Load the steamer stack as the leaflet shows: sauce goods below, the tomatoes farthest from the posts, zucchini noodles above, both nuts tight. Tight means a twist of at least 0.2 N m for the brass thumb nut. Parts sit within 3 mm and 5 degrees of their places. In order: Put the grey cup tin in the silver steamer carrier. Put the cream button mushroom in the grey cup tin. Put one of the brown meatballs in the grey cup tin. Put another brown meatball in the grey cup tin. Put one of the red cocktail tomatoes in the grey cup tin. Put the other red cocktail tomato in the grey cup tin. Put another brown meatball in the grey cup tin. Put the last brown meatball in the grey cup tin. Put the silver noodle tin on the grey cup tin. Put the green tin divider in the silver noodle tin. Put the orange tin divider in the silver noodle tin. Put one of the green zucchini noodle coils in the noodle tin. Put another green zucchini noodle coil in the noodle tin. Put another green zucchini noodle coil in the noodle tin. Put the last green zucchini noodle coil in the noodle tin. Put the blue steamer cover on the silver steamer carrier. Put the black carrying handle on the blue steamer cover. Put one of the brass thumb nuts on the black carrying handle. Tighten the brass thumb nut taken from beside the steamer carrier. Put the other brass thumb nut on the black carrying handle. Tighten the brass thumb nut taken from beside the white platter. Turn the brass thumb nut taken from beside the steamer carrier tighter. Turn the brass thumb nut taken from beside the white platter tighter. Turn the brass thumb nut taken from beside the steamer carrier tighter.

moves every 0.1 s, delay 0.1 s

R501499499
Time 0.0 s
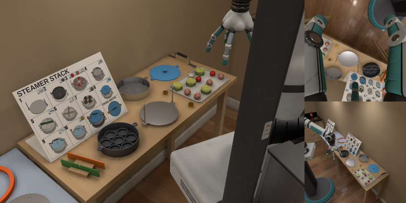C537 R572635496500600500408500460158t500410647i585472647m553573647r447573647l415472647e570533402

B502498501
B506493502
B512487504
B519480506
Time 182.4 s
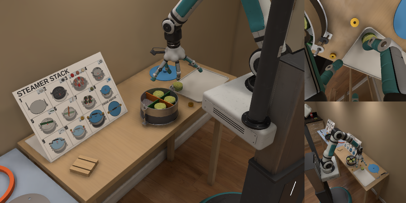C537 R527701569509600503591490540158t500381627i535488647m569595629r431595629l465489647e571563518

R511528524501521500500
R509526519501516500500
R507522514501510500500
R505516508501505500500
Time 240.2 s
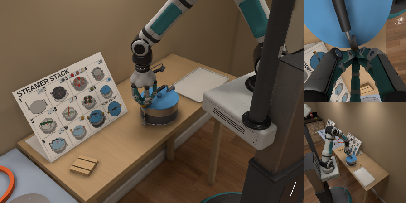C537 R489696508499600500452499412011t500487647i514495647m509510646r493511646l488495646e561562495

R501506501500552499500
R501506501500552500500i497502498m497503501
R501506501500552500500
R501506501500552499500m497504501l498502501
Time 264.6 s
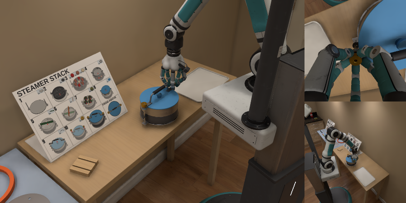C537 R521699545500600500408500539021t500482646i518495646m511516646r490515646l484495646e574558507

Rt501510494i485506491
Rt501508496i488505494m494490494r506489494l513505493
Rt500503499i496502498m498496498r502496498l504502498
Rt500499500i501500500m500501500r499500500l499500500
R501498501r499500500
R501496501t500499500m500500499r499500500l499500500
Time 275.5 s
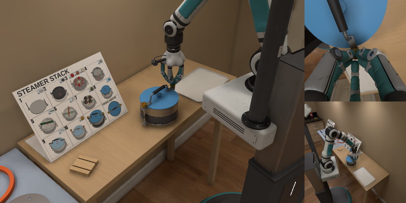C537 R521695545500600500517500599012t500486647i513496647m508511647r492511647l487495647e578557505

R501499500500449500500
R501499500500449500500
R501499500500449500500
R502499500500449500500
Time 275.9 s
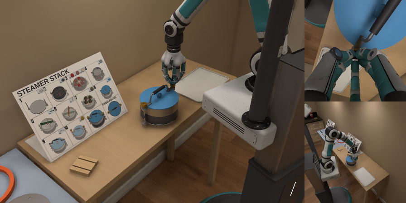C537 R521694545500600500443500582012t500486647i513496647m508511647r492511647l487495647e578557505

R501500500500449500500
R501500500500449500500
R501499499501449500500
R502499499501449500500
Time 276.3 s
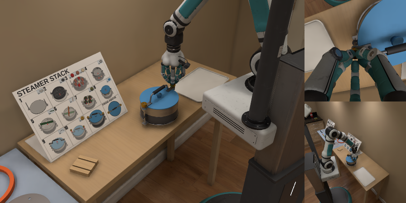C537 R521695545500600500402500519012t500486647i513496647m508511647r492511647l487495647e577557505

R502499499500449500500
R501499500500450500500
R501499500500450500500
R502500500500449500500
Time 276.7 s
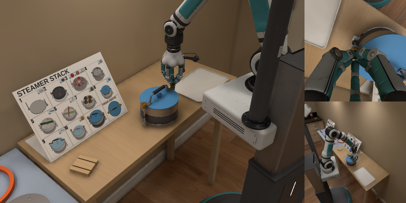C537 R521694545500600500417500445012t500486647i513496647m508511647r492511647l487495647e577557505

R502500500500449500500
R501499500500449500500
R501499500500449500500
R502499499500449500500
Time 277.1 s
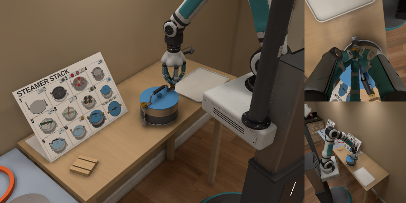C537 R521694545500600500479500402012t500486647i513496647m508511647r492511647l487495647e577557505

R502499499500449501500
R501499500500449501500
R501501500500459500500
R501504500500479500500
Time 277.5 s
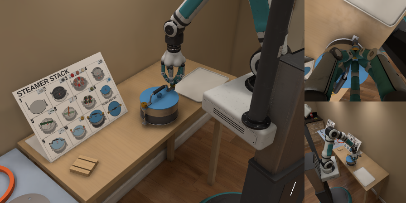C537 R521695545500600500552500415012t500486647i513496647m508511647r492511647l487495647e577557505

R502506500
R502507500
R502506499500510500500
R501506500500530500500
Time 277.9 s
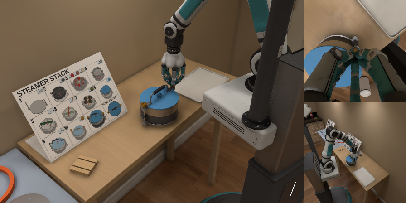C537 R521696545500600500560500420011t500486647i512496646m508511646r492510646l487495647e576557506

R501506500500546500500r500501501
R501506500500552500500
R501506500500552500500i501501501m500501501
R502505500500552500500
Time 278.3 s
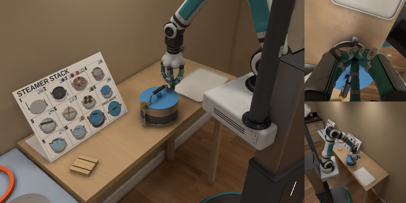C537 R521696545500600500498500400011t500486647i512495646m508510646r492510646l487495647e576557506

R502505500500552500500r500502501
R502506500500552500500
R502506500500552500500
R501505500500552500500i502501501
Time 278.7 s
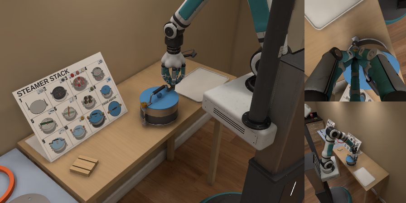C537 R521696545500600500429500430011t500486647i512495646m508510646r492510646l487495647e576557506

R501505500500552500500
R502505500500552500500i502502502m500502502r500502502l501501499
R502505500500552500500r500503502
R502505499500552500500
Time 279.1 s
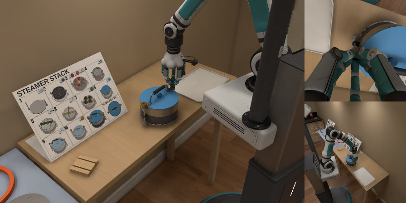C537 R521696545500600500400500500011t500486647i512495646m508510646r492510646l487495647e576557506

R501506500499552500500i503502501
R501506500499552500500
R502506500500552500500i504502501
R502506499500552500500m501503501r500504501
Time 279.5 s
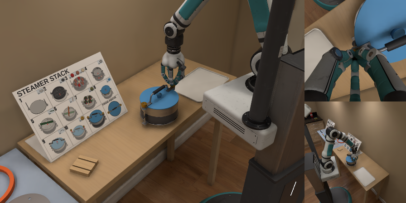C537 R521696545499600500429499570010t500486647i512495646m508510647r492510647l486495647e576557506

R501506499499552500500l502501498
R501506499499552499500m501504501
R501505500499552499500i504502502r500504502
R502505500499552500500l503501499
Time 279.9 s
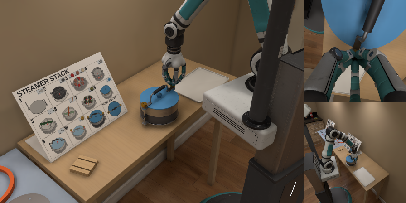C537 R521696545500600500498500600011t500486647i512496646m508510646r492511646l486496647e576557506

R502505500500553500500i505501502m501503502
R501505500500553500500l503501499
R501505500499552500500l503501499
R501505500499552500500
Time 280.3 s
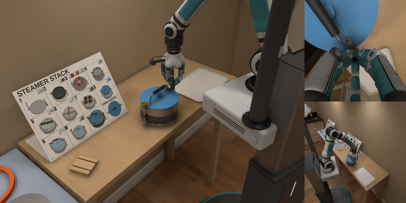C537 R521696545500600500569500572012t500486647i513497646m508511647r492511646l486496647e576557506

R502505500500552500500l504500499
R502505500500552500500
R502505500499552500500i504500502
R502505500499548500500
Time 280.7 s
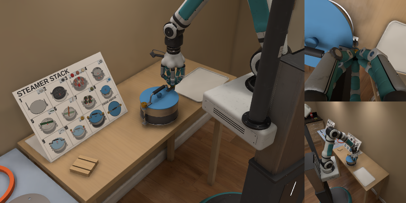C537 R521696545500600500600500504012t500486647i513497647m508511647r493511647l487496647e576557506

R502505500500530500500i504499502r498503502
R502505500500512500500
hold
hold
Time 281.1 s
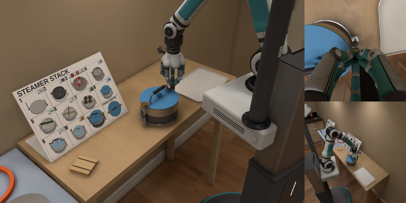C537 R521696545500600500595500468012t500486647i513497647m508511647r493511647l487496647e576557506

R502499500l503499498
R502494500500497500500i503498502
R502494500500479500500i501499501m500501501r499501501l500500499
R502497499500459501500i498500499m500498499r500498499l498500501
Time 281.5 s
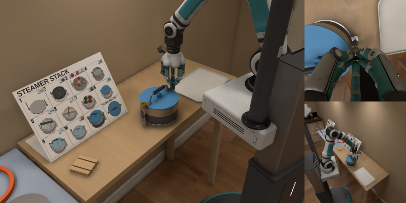C537 R521695545500600500596500474015t500486647i516496648m508513648r491514648l489496645e577557505

R501499500500451501500i497500498r501498498
R501499500500450500500
R501499500500449500500i498500499r501499499
R502499500500449500500
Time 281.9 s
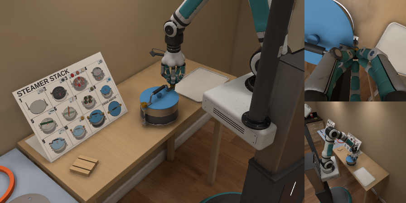C537 R521695545500600500589500545012t500486647i513496647m509511647r492511646l487496646e577557505

R502499500500449500500
R501499499500449500500
R501500499500449501500
R502500500500449501500
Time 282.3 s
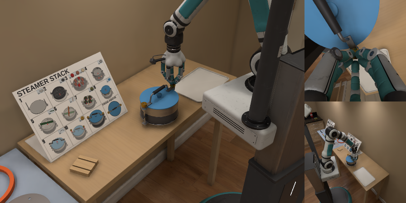C537 R521695545500600500532500595012t500486647i513496646m509511647r492511646l487496646e577557505

R502499500500449500500
R501499500500449500500
R501499500500449500500
R501499500500449500500
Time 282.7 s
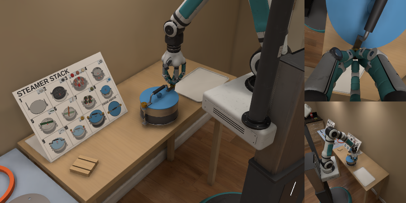C537 R521695545500600500456500590012t500486647i513496646m509511647r492511646l487496646e577557505

R501499500500449500500
R502500500500450500500
R502500500501450500500
R502499499500449501500
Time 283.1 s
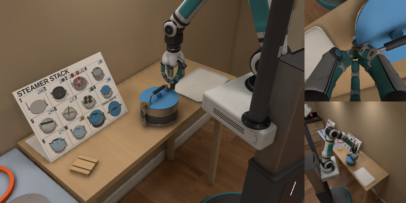C537 R521695545500600500406500534012t500486647i513496646m509511647r492511646l487496646e577557505

R501499499500449500500
R501499500500449500500
R501499500500449500500
R502499500500449500500
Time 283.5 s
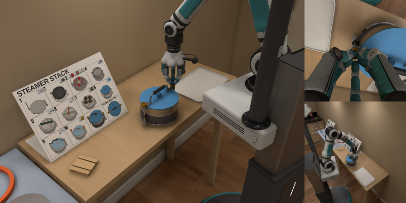C537 R521695545500600500409500458012t500486647i513496646m509511647r492511646l487496646e577557505

R502499499500449500500
R501499500500449501500
R501500500500449501500
R502500500501449500500
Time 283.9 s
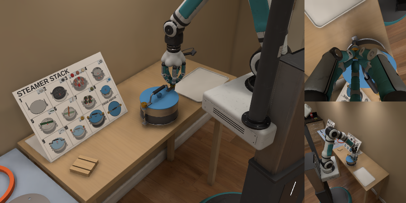C537 R521695545500600500464499407012t500486647i513496646m509511647r492511646l487496646e577557505

R502499499501449500500
R501499499500450500500
R501499500500450500500
R501501500500462500500
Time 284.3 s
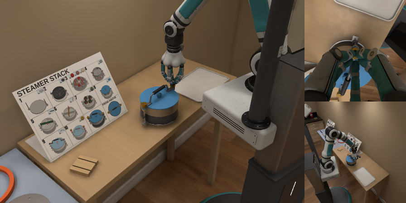C537 R521695545500600500540500408012t500486647i513496646m509511647r492511646l487496646e577557505

R502504500500483501500
R502507500
R502507500
R501506500500514500500
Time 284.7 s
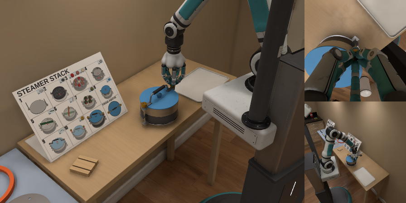C537 R521696545499600500561500421012t500486647i513496646m508511646r492511646l487496646e576557506

R501506500500535500500
R501506500500548500500m500501500
R501506500500551500500
R501506500499552500500m499501501
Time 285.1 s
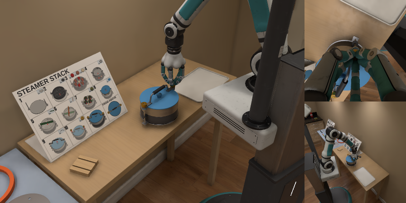C537 R521696545499600500513501401012t500486647i513495646m508511646r493511646l488496646e576557506

R501506500499552500500r499499501
R501506500500552500500i500501501
R501506500500552500500l499499501
R502506500500552500500
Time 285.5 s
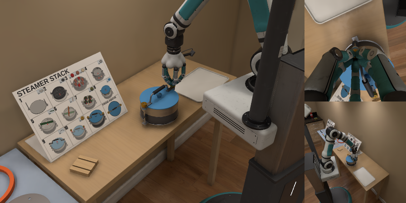C537 R521696545499600500440500420011t500486647i513495646m508510646r493511646l488496646e576557506

R502506500500552500500m499502501l499500501
R501506500499552500500r499500501
R502506500499552500500i501502501
R502506500499552500500
